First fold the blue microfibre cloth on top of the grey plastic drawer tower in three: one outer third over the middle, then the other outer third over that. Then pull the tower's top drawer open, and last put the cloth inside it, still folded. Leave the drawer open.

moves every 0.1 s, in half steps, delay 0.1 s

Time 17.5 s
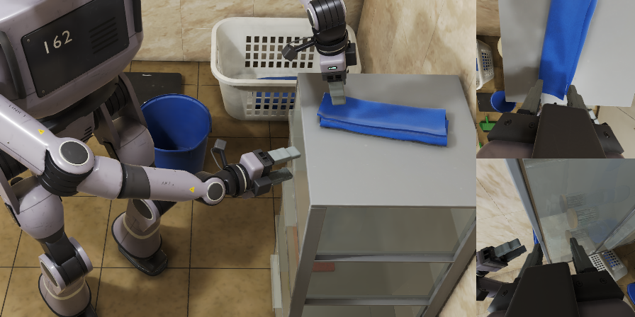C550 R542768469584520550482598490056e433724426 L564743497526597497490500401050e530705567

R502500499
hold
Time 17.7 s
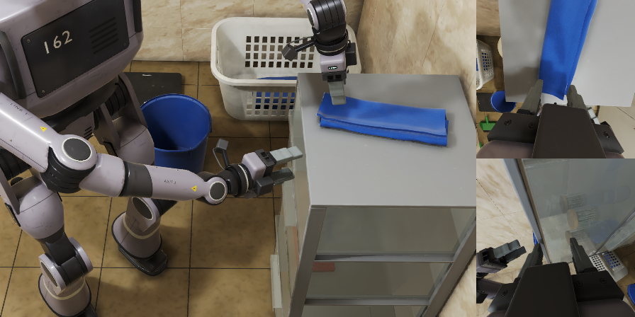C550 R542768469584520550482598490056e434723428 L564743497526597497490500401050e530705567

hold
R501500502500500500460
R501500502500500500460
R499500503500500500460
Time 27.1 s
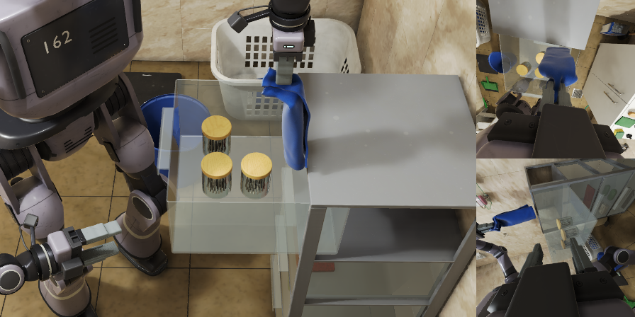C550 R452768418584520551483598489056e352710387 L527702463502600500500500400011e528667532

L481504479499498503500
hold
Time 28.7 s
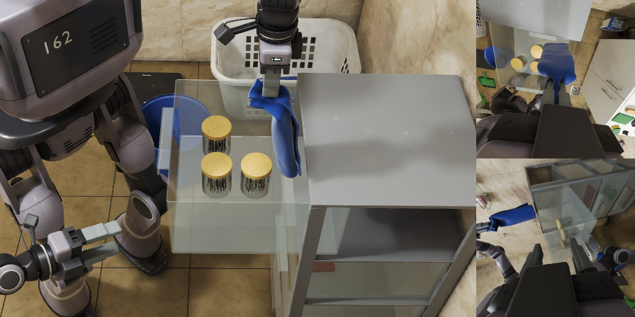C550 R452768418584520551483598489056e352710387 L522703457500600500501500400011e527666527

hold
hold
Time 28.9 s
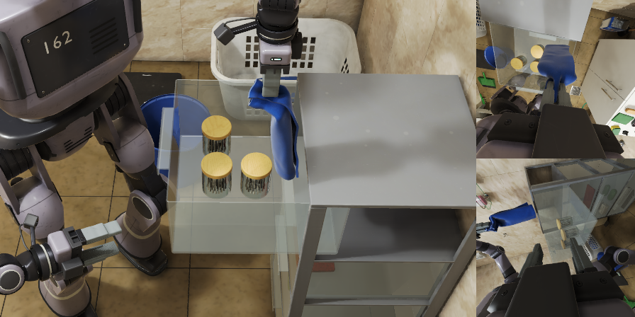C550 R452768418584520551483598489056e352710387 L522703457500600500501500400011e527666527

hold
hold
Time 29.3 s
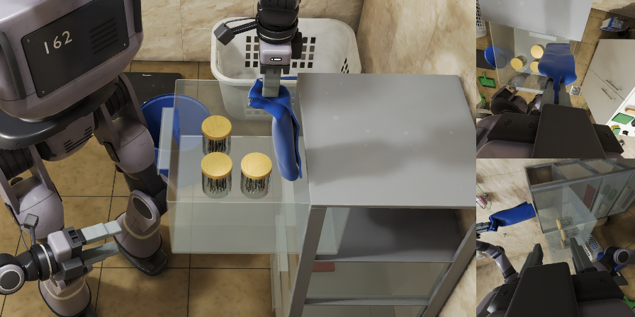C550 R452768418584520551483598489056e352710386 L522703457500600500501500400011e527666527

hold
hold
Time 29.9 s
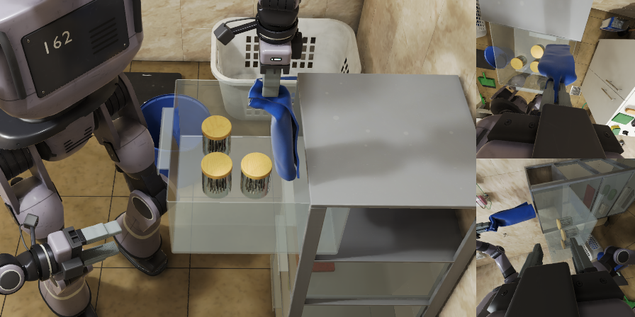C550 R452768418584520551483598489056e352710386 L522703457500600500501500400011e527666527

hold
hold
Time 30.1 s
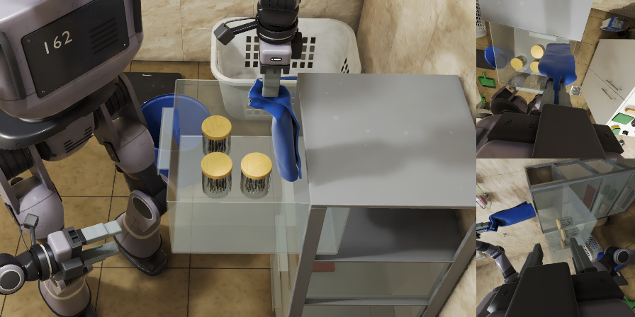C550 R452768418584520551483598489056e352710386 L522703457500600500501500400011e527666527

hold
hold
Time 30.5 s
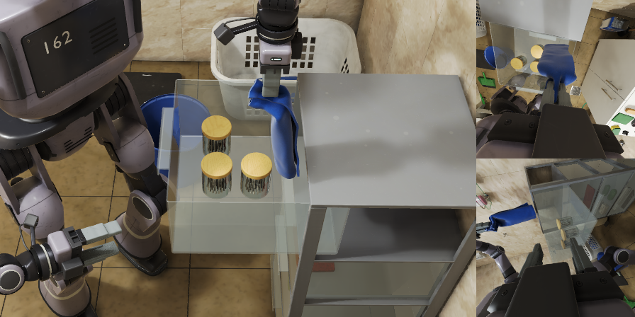C550 R452768418584520551483598489056e352710386 L522703457500600500501500400011e527666527

L499518503
L501540506
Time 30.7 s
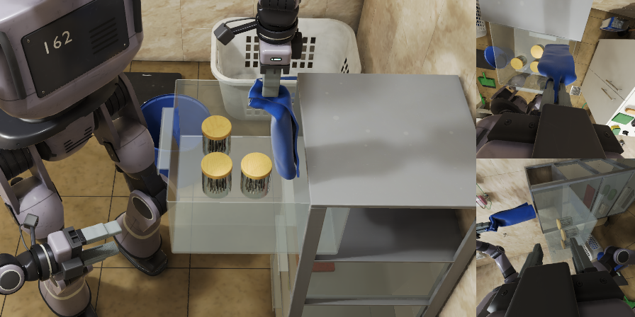C550 R452768418584520551483598489056e352710386 L522703457500600500501500400011e527666527

L506566510
L509582511
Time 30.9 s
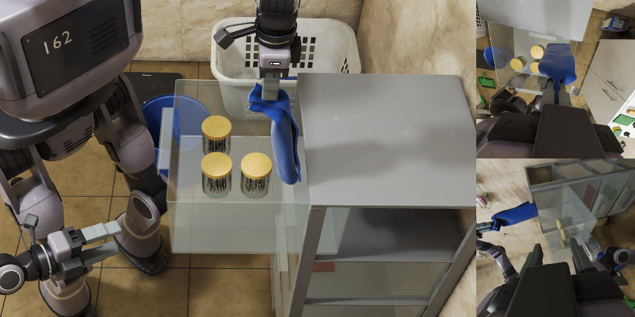C550 R452768418584520551483598489056e352710387 L522707458500600500501500400011e528668528

L524588509
L539588507
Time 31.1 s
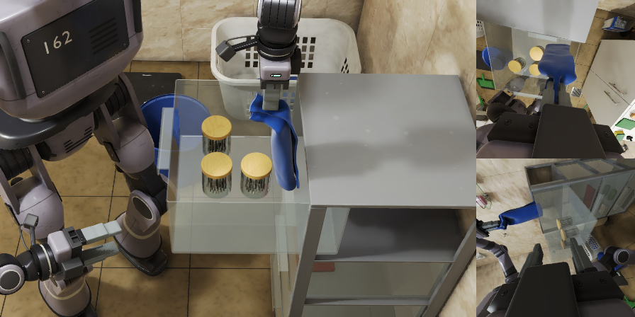C550 R452768418584520551483598489056e352710387 L523715459500600500502500400011e530672530

L549586504
L550586503
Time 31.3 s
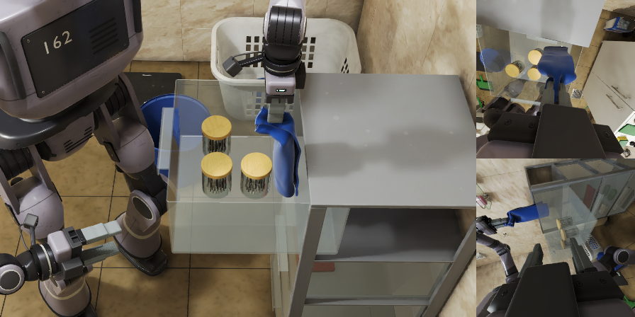C550 R452768418584520551483598489056e352710386 L527725460499600500502500400011e531677531

L540590502e506536499
L523594500e504534495
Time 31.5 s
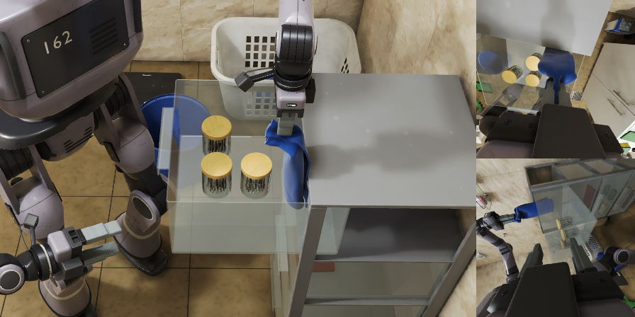C550 R452768418584520551483598489056e352710386 L533734460499600500502500400011e532681532

L502596499501500502500
L483596499501500506500
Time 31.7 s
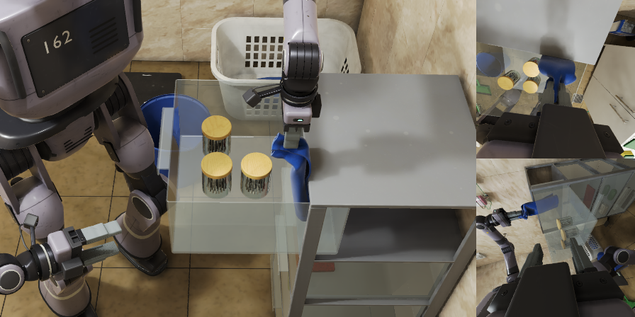C550 R452768418584520551482598489056e352710387 L535744460499600500502500400011e533685532

L461592497498498513500
L444584496498498520500
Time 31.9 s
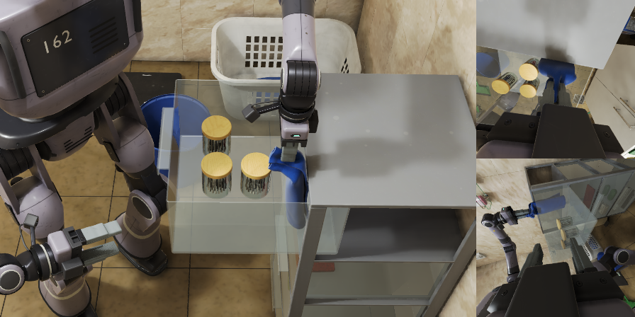C550 R452768418584520551483598489056e352710387 L534755460497600501501501400011e533690531

L432578496500500523500
L429574493501500525500
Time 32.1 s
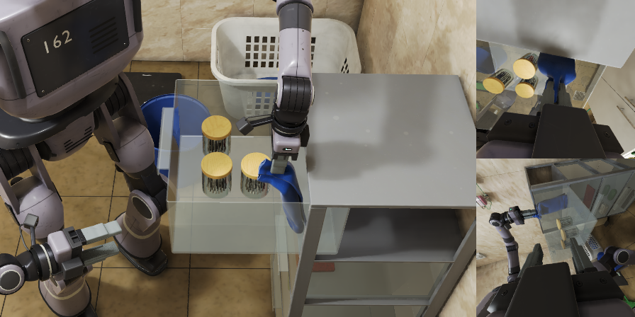C550 R452768418584520551483598489056e352710387 L528764459490600500502500400011e532695530

L425572495500498523500
L424570496498498524500
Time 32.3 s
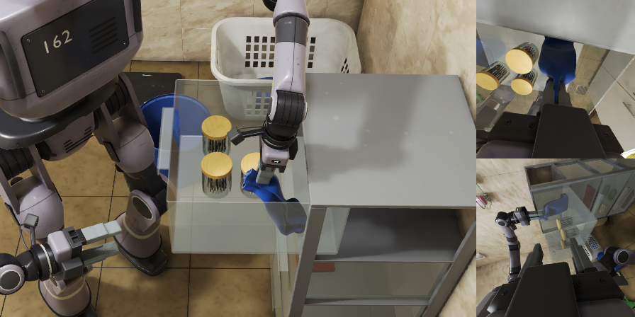C550 R452768418584520551483598489056e352710387 L521772458481598500501500400011e532700528

L425570498498500524500
L426568497500500523500
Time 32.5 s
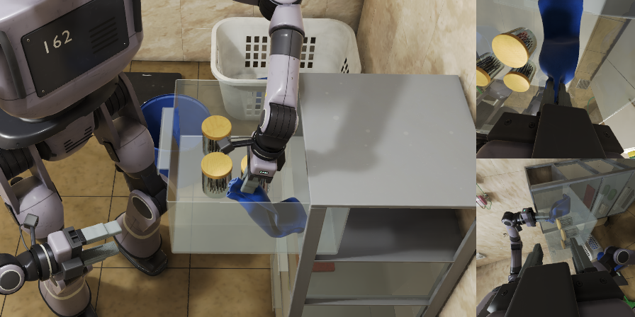C550 R452768418584520551483598489056e352710387 L513779458473596500502500400011e530706527

L431564497500498523500
L436562498500498523500
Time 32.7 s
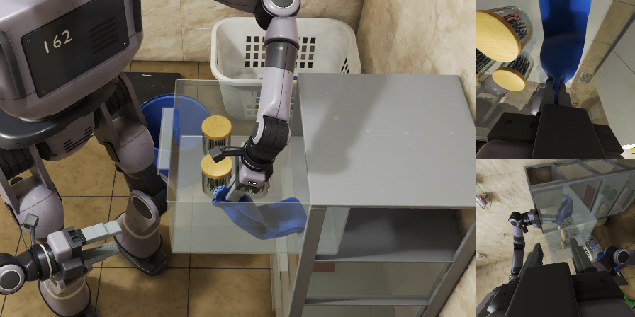C550 R452768418584520551483598489056e352710387 L505787458464593500501500400011e529711525

L442560500499498522500
L445558498500500519500
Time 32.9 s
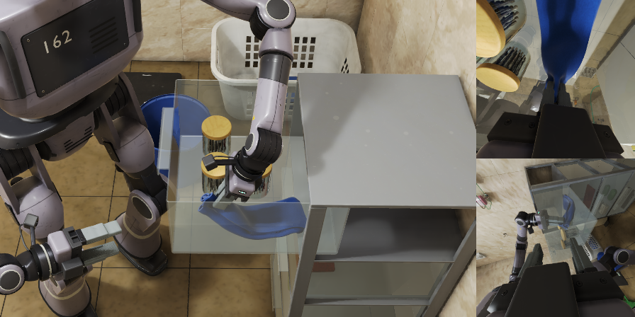C550 R452768418584520551483598489056e352710387 L498793457456590499502500400011e526717524

L455552499499500514500
L465544500
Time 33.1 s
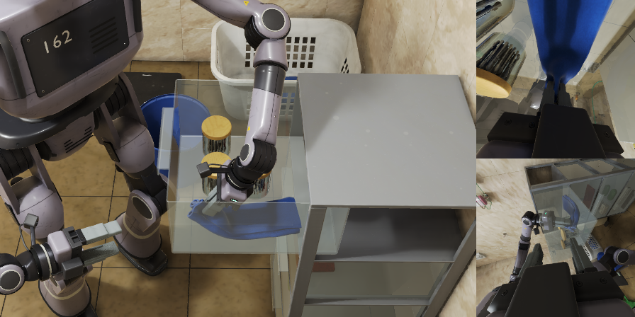C550 R452768418584520551483598489056e352710387 L492800457450587499502500400011e524722523

L475532501
L484522500
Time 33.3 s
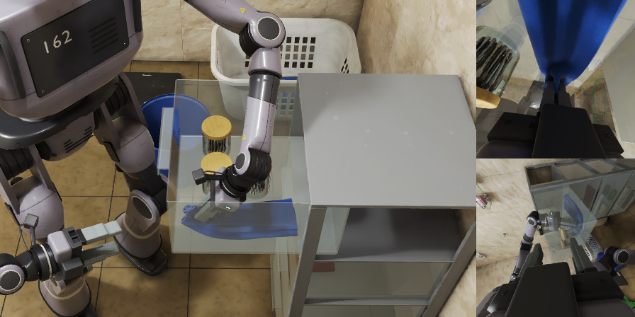C550 R452768418584520551483598489056e352710387 L488805457447585499502500400011e521726522

L493510500
hold
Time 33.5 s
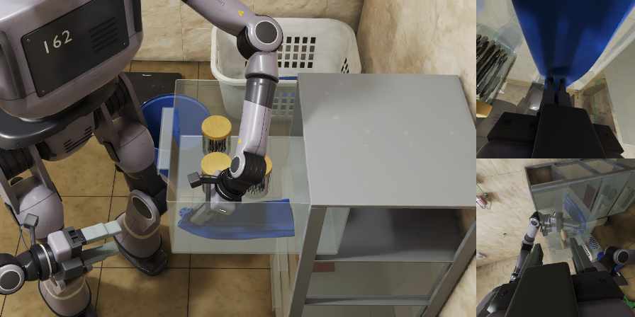C550 R452768418584520551483598489056e352710387 L486807457447585499502500400011e520727521

L500500500
hold
L500500500500500500539
hold
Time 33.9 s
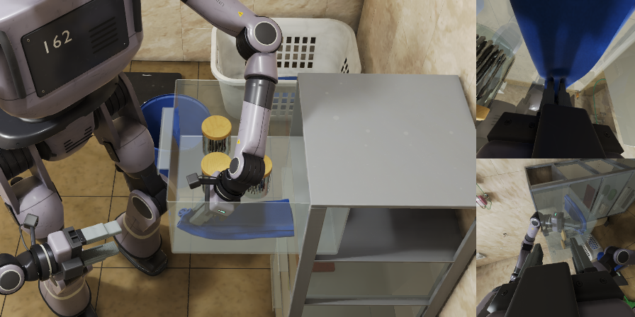C550 R452768418584520551483598489056e352710387 L486808457447585499502500400011e520728521

hold
hold
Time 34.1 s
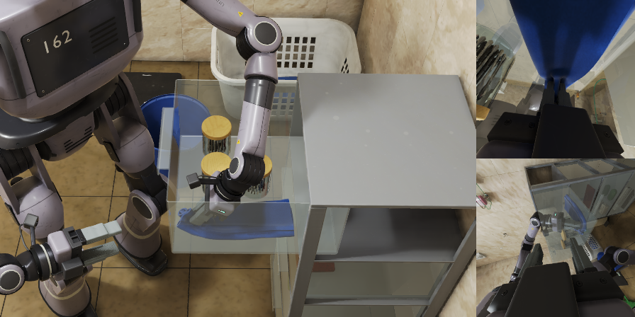C550 R452768418584520551483598489056e352710387 L486807457447585499501500400024e520728521

hold
hold
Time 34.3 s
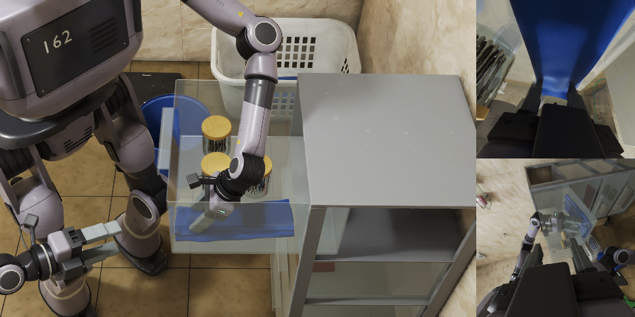C550 R452768418584520551483598489056e352710387 L486807457447585499502500400050e520728521

hold
L507490500e507488500
L513476499
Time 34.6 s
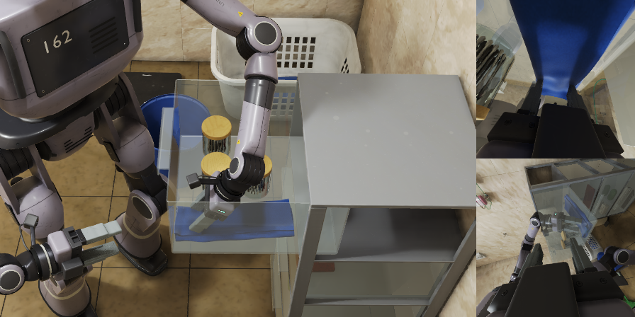C550 R452768418584520551483598489056e352710387 L486807457447585499502500400050e520728521

L522458498
L525446499
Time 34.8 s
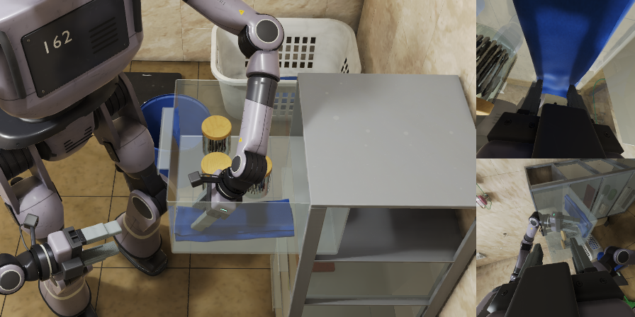C550 R452768418584520551483598489056e352710387 L487805457447585499502500400050e522725521

L531436501
L531430501501500497500
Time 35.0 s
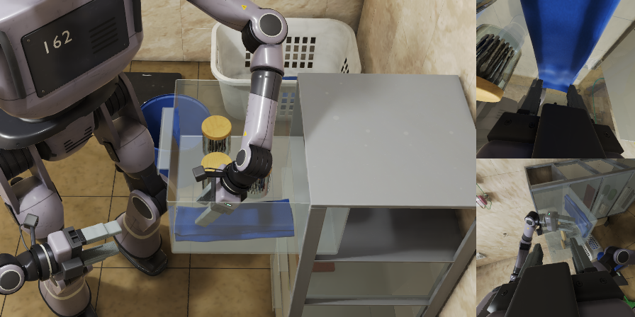C550 R452768418584520551483598489056e352710387 L490800457447585499502500400050e524722523

L530420499501500495500
L528412497499500491500
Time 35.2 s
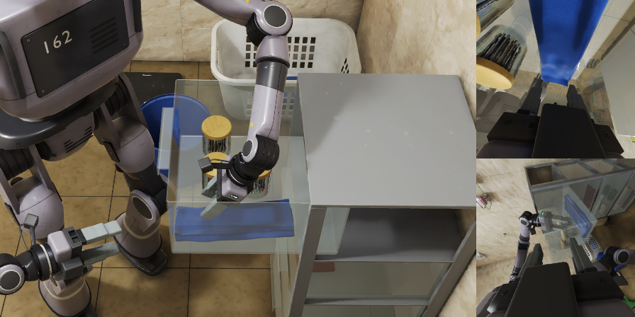C550 R452768418584520551483598489056e352710387 L493792457448586499502500400050e526718524

L527406498500500488500
L528404500502500487500
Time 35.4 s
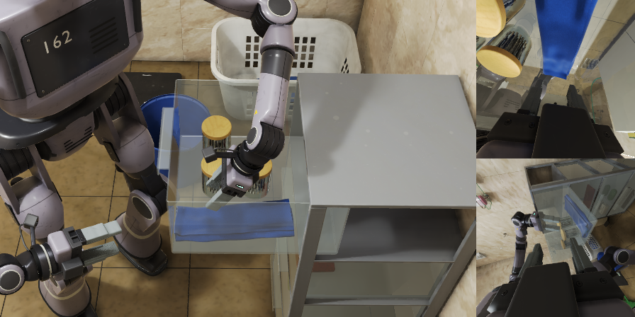C550 R452768418584520551483598489056e352710387 L496783457451587499502500400050e528713526

L525402499502500487500e514440508
L525402499500500488500e511440507
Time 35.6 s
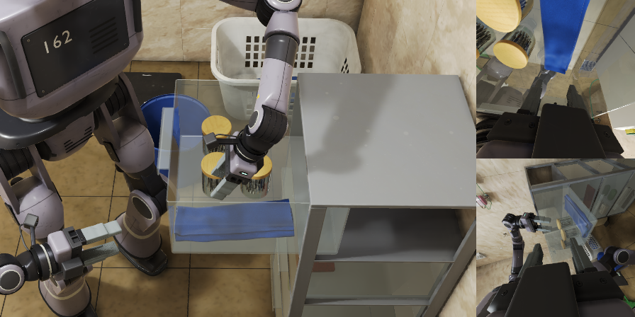C550 R452768418584520551483598489056e352710387 L499772457455590499502500400050e530707527

L525404499500500488500e509442507
L525406499500500488500e505448504
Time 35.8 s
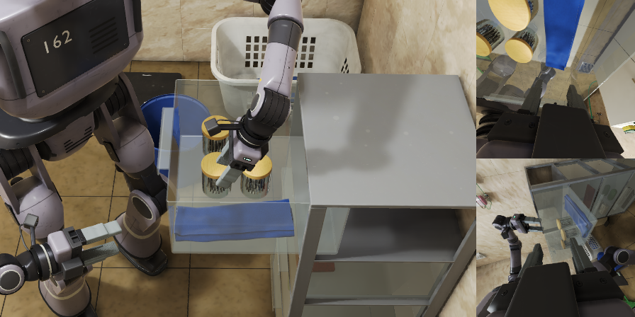C550 R452768418584520551483598489056e352710387 L502762457460592499502500400050e532700528

L521422499501500490500e504458502
L516444500500502493500e500468500
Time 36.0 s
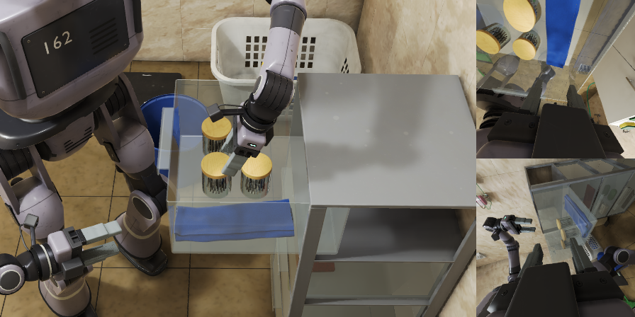C550 R452768418584520551483598489056e352710387 L505752457464593499502500400050e532695529

L507474500
hold
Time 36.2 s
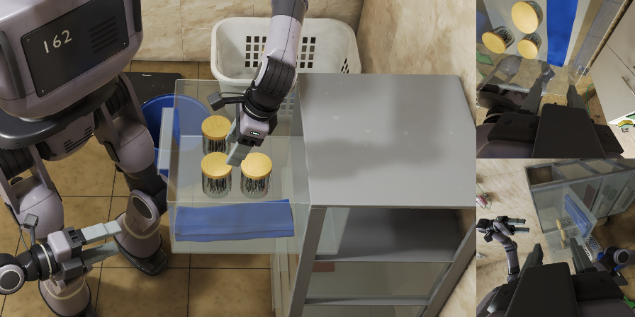C550 R452768418584520551483598489056e352710387 L506746457467594499502500400050e532691529

L500500500
hold
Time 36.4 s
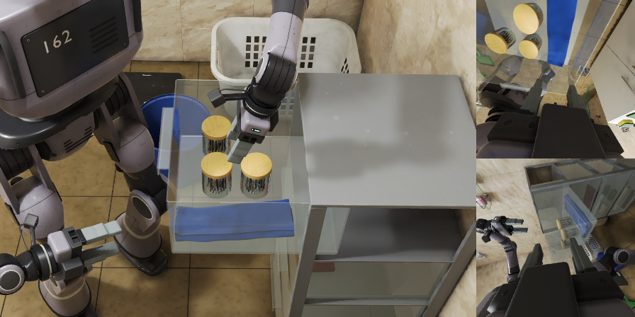C550 R452768418584520551483598489056e352710387 L507744457467594499501500400050e532690529

hold
hold
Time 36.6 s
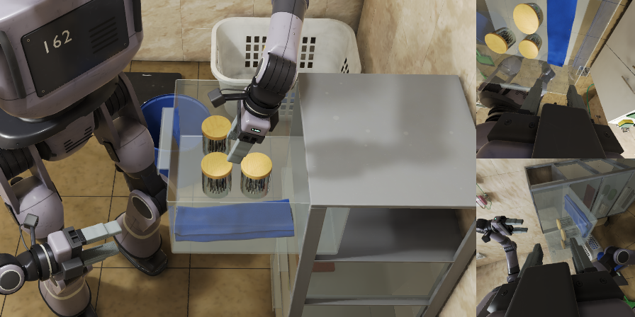C550 R452768418584520551483598489056e352710387 L507744457467594500501500400050e532690529

hold
hold
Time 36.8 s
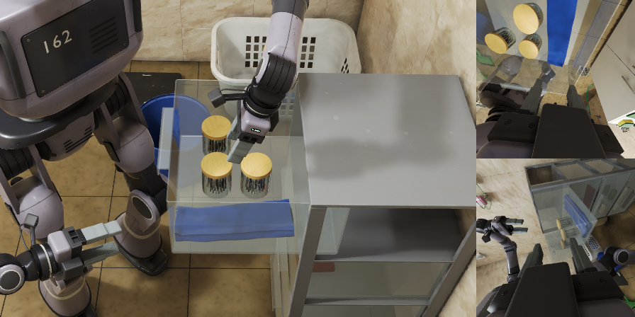C550 R452768418584520551483598489056e352710387 L507744457467594500501500400050e532690529

hold
hold
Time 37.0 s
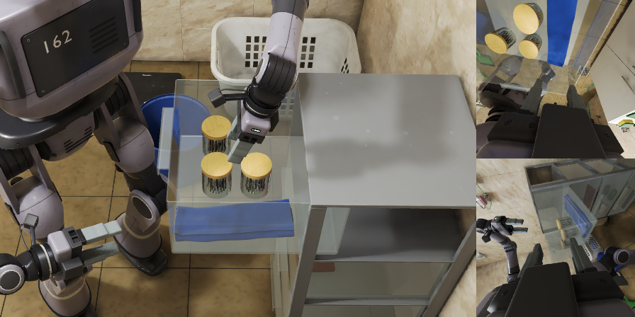C550 R452768418584520551483598489056e352710387 L507744457467594500501500400050e532690529

done
